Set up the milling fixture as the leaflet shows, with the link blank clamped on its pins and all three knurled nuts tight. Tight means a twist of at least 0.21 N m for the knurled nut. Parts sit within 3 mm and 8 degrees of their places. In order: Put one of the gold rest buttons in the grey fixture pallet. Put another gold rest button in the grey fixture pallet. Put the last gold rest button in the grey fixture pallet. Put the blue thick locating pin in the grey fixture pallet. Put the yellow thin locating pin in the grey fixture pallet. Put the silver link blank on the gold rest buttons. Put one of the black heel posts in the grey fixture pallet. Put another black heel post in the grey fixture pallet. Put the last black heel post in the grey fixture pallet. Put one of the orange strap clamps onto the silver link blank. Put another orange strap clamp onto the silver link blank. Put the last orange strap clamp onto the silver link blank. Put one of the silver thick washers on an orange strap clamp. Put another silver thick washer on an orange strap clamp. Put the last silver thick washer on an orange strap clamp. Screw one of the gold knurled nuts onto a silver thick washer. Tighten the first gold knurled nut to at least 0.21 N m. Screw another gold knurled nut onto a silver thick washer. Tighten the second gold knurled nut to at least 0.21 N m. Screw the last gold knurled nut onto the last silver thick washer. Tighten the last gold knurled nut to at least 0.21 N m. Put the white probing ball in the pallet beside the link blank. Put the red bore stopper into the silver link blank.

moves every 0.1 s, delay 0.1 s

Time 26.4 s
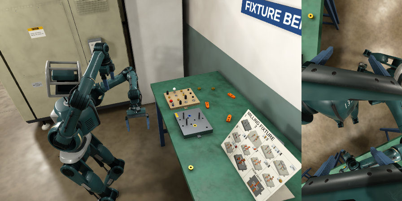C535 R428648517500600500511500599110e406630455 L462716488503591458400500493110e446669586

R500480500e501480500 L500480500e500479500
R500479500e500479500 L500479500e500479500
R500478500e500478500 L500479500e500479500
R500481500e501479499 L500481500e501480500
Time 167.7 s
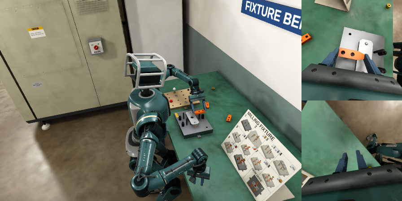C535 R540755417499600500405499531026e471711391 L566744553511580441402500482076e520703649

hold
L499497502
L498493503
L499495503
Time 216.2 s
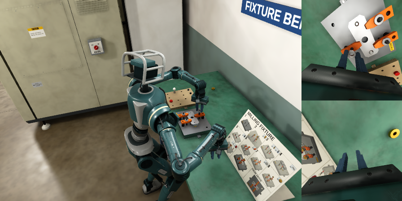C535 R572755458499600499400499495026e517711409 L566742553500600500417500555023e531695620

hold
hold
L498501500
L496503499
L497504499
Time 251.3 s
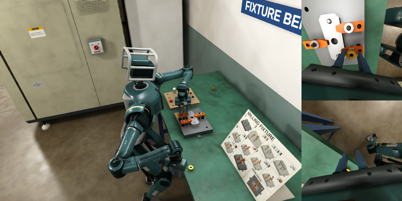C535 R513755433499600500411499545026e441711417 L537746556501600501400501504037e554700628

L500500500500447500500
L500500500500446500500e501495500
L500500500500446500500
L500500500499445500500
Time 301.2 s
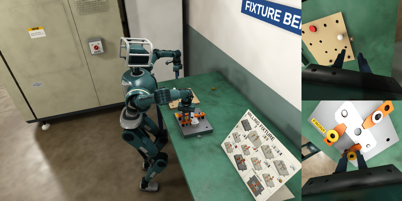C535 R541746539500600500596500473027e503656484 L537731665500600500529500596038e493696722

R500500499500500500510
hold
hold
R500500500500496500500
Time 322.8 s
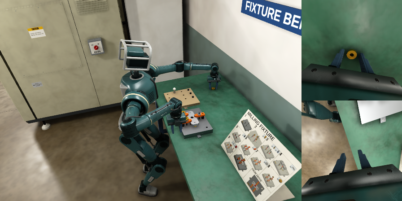C535 R520732494500600501599499513038e459676449 L616767661500600500400500507046e542709671

L500500500500500500460
L500501500500500500460
L500500500500500500460
L500500500500500500464
hold
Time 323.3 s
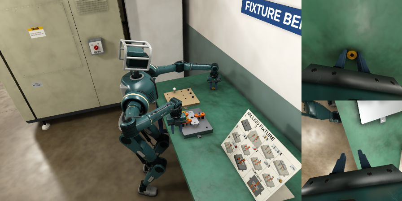C535 R520732494500600501599499513038e459676449 L616767661500600500400500507028e542709671

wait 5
L499499500
hold
hold
hold
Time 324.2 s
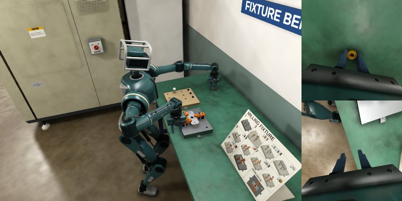C535 R520732494500600501599499513038e459676449 L616767661500600500400500507027e542709671

L500488499500496500500
L499475496500490500500
L496462489500480500500e498482506
L491457481500470500500e497481508
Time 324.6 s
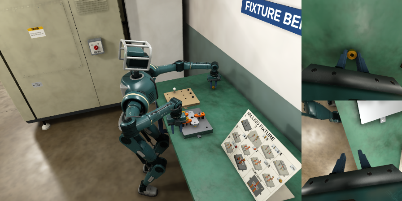C535 R520732494500600501599499513038e459676449 L616762660500600500400500500027e542707672

L486458472500465500500e497483508
L482465465499463500500
L480474458499463501500
L478481454500462501500
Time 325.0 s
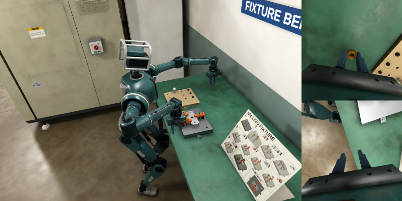C535 R520732494500600501599500513038e459676449 L610746650501600500410501456027e540700676

L477487451500463501500
L477490449499463500500
L478494450499463500500
L478497451499462500500e508499486
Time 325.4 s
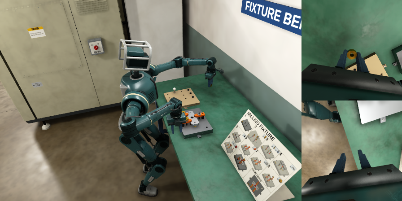C535 R520732494500600501599499513038e459676449 L601740630501600500446501416027e541700674

L478499451499463501500
L478499451499463501500
L478498450500463500500
L478498450500463500500
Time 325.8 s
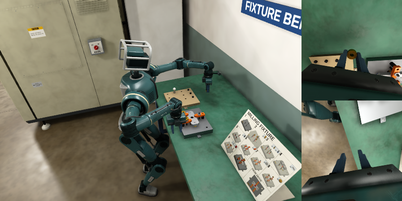C535 R520732494500600501599499513038e459676449 L591739610500600500496500400027e545700667

L478498449500462500500e510497471
L479499450499462500500e509490471
L479499451499462500500e508490470
L477500451499463500500e507495467
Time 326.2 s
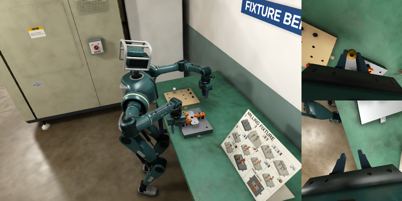C535 R520731494500600501599499513038e459676449 L582738589500600500548500412027e549699654

L475501451500463500500e505499464
L476500451500463500500e504500461
L478501453499464500500e502500462
L481502459499469500500
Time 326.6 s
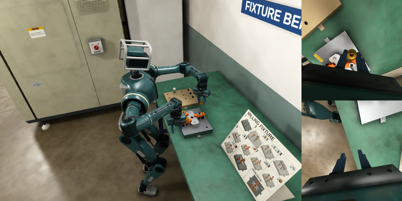C535 R520732494500600501599500513038e459676449 L571738569500600500586500449027e551698639

L486504468500479500500
L491506478500490500500
L496505489499496500500
L498502497
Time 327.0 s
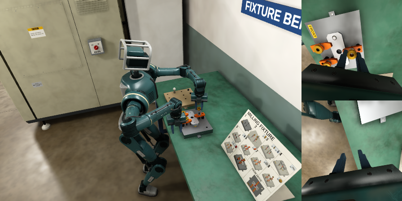C535 R520732494500600501599499513038e459676449 L565740555500600500598500478027e550698627

hold
hold
L503504498
L505507497
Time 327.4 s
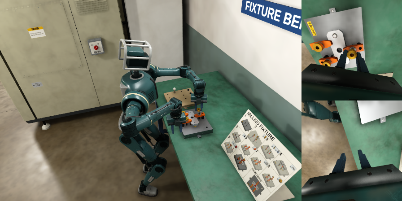C535 R520732494500600501599499513038e459676449 L564740554500600499598500479027e550699627

L504509497
L502507499
L501506500
L501504500
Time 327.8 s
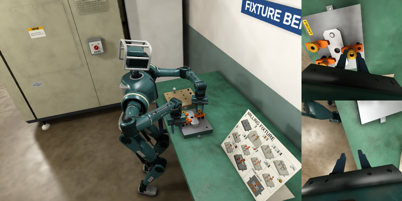C535 R520732494500600501599499513038e459676449 L566744553500600500598500479027e550700626

L501505500
L501507500
hold
hold
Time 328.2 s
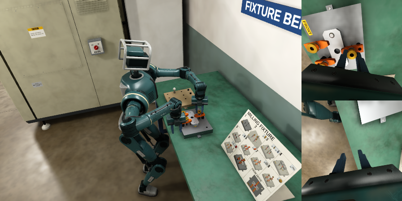C535 R519731494501600501599499513038e459676449 L565745553500600499598500479027e550701626

L502505500500522499500
L502505500500545499500
L502505500501556499500e500498501
L502505500501557499500e500496502
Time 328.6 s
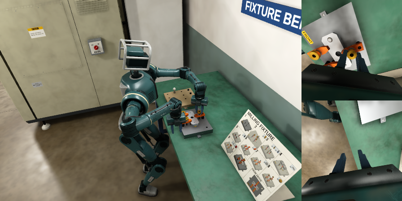C535 R519731494501600501599499513038e459676449 L565745553500600500587500451027e550701626

L502505500500558499500e500499502
L502505500500558500500e500501502
L502505500500557499500e501498501
L502505500500557499500
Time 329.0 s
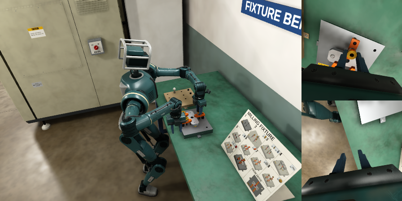C535 R519731494501600501599499513038e459675449 L565745553500600500524500403027e550700626

L502505500501558500500
L503505500501558500500
L503505500500558499500
L503505500500557499500e500500502
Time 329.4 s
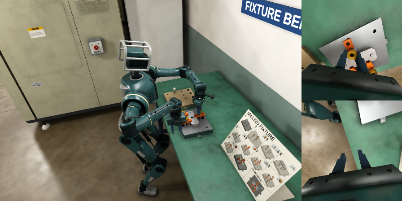C535 R519731494501600501599499513038e459677449 L565745553500600500445500416027e550699626

L503505500501558499500e500498500
L503505500501558499500e500498500
L503505500501558499500
L503505499501558499500
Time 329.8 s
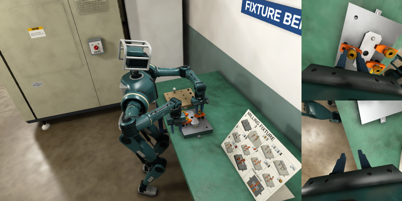C535 R519731494501600501599499513038e459676449 L565745553501600500402501482027e550698626

L503505499501557499500
L503505499500558499500e501498500
L503505499500557499500
L503505499500557499500
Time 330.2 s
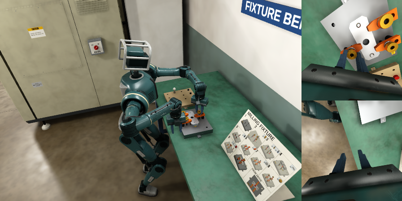C535 R519731494501600501599499513038e459676449 L565745553500600500420501560027e550698626

L503505499500558499500
L503505499500558499500
L503505499500558499500e501500499
L503505499500558499500e500498499
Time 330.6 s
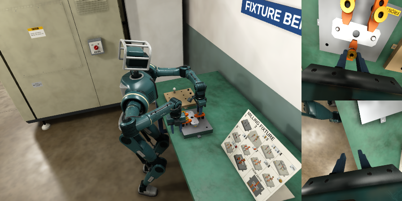C535 R519731494501600501599499513038e459676449 L565745553500600499489501599027e550698626

L503505498500557499500e500499499
L503505498500557499500e500500498
L503504498500558499500
L503504499500555499500
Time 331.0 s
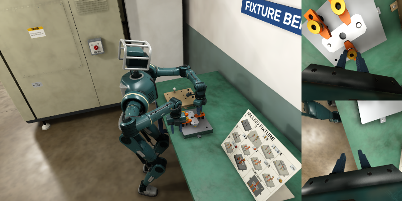C535 R519731494501600501599499513038e459676449 L565745553500600500564500576027e550697626

L503504499500535499500
hold
hold
hold
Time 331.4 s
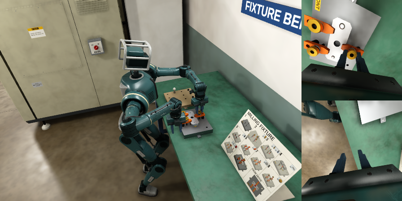C535 R519731494501600501599499513038e459676449 L565745553500600500594500534027e550697626

L503504499500500499515
L503504499500500499510
hold
hold
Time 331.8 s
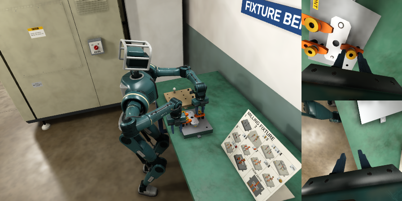C535 R520732494500600501599500513038e459676449 L566746553500600500594500534037e550698626

L500500500500489500500
L500500499500468500500
L500500499499452500500e501500500
L500500500499446500500
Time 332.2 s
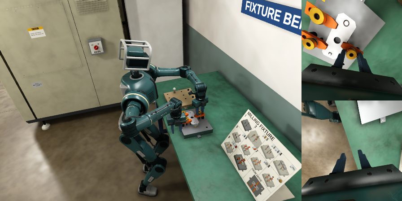C535 R520731494500600501599499513038e459676449 L566746553500600500580500560037e550698626

L501500501500447500500
L500500500500446500500e501500500
L500500500500446500500
L500500500500446500500
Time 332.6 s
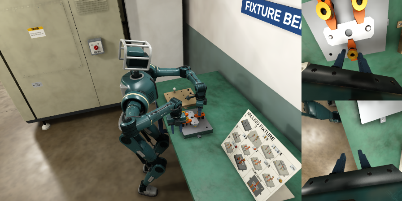C535 R520732494500600501599499513038e459676449 L566746552501600500516500599037e550698626

L500500501500445500500e501499501
L500500500499446500500
L500500500499447500500
L499500500500446500500
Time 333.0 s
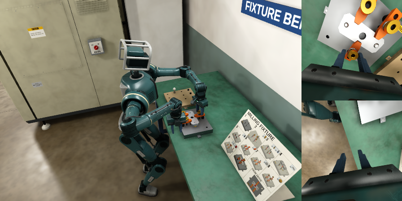C535 R520731494501600501599499513038e459676449 L566746552501600499441501581037e550698626

L499500500500446500500e500500500
L499500500500447500500
L500499500500447500500
L500499500499446501500e501498500
